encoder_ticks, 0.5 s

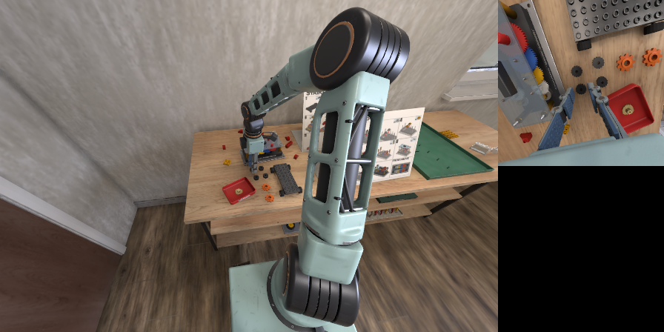R joints 20 33 31 106 -23 47 -74, 504 37 37, 0 0 -100, -99 -12 0, 33. Torso joints 229. Base. Head -8 48. Camera -2 124 604, 66 -9 -74, -14 -99 0
2277,2421,2406,3257,1788,2585,1211,33,229,0,0,2048,1958,2593

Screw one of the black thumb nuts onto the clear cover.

2272,2430,2400,3260,1781,2572,1216,34,229,0,0,2048,1960,2592
